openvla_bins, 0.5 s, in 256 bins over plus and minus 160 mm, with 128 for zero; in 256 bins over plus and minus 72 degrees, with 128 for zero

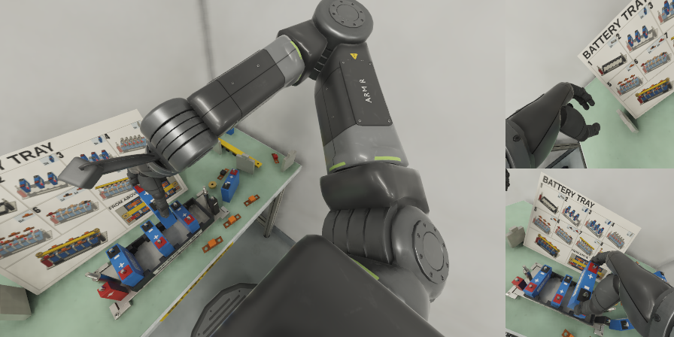R -218 63 367, -20 78 59, -75 -51 42, 90, tips 15 -4 124, 24 101 125, 6 101 125, -10 43 56, -22 42 51. L -555 185 225, -4 67 74, 67 57 -48, 36, tips 15 -21 124, 24 -72 125, 6 -72 126, -10 -40 66, -21 -39 59. Base. Head -42 45. Camera 531, 5 -67 -74

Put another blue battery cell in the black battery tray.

125 157 161 128 128 128 201 128 128 128 128 128 128 128 128 128 128 128 128 128 128 128 128 128 128 128 128 128 95 128 128 128 128 128 128 128 128 128 128 128 128 128 128 128 128 128 128 128 128
